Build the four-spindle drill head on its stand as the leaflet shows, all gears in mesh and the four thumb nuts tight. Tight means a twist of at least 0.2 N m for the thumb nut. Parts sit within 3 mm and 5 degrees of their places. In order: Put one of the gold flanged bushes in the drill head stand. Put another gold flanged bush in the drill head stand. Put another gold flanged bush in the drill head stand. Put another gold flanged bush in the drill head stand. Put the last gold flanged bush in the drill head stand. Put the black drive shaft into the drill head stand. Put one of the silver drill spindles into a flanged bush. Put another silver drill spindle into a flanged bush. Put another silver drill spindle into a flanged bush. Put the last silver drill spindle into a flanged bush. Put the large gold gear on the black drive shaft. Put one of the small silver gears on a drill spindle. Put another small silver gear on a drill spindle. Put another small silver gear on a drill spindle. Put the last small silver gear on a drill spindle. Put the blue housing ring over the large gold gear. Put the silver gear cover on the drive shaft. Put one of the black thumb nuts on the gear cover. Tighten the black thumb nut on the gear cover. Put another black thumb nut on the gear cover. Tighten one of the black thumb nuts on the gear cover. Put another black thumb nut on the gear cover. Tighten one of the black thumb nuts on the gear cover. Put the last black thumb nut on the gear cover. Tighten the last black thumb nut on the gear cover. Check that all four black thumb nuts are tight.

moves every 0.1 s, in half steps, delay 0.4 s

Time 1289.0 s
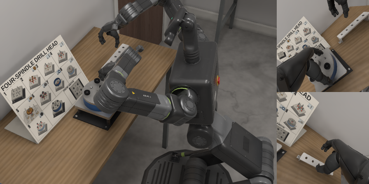C543 R462804655500600499411500546059t515510624i524584625m506584625r490540566l478539560e530767708 L469812594500600500584500446095t515507624i524399625m506396625r490460566l479461559e475747504

L502506499t500492500i500512500m500512500
L502508499t500493500i500511500m500512500e500498503
L502510499t500497500i500505500m500511500
L502510499t500497500i500503500m500505500
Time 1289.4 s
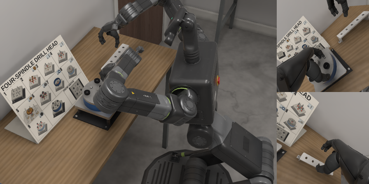C543 R462804655500600499411500546059t515510624i524584625m506584625r490540566l478539560e530767708 L469813594500600500584500446063t515491624i524415625m506411625r490460566l479461559e474748504

L502508499t500497500m500503500
L502506499t500496500
L502506499i500502500m500503500
Lt501490498i499506499m500506498r500500498l500500499
